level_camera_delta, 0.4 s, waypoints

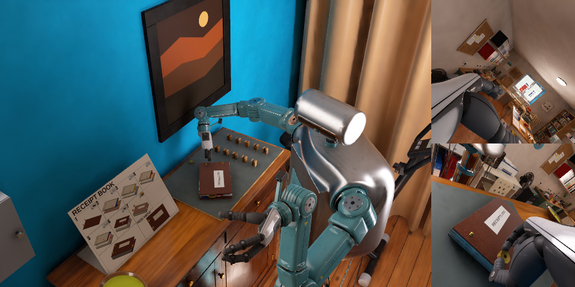R -73 1265 1611, 1 100 0, 6 0 -100, 7, tips 18 31 107, 18 62 108, 6 45 63. L 0 728 648, -100 0 -7, -7 0 100, 96, tips 15 12 123, 21 -106 124, 4 -106 125. Base. Camera 1339, -2 59 81, 100 3 0

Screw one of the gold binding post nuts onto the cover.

R500500501500500500493t500505497i501495497m500500500 L500500500500500500500 B500500520
